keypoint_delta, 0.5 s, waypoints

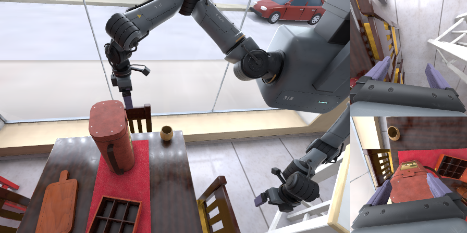R -172 468 524, 1 100 0, 28 0 -96, 94. L 446 718 181, 0 100 0, 99 0 -11, 94. Base. Camera 1700, 5 74 68, 100 -7 0

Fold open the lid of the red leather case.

R490615500507499475491500527 L500500500500500500500500500 B500500500
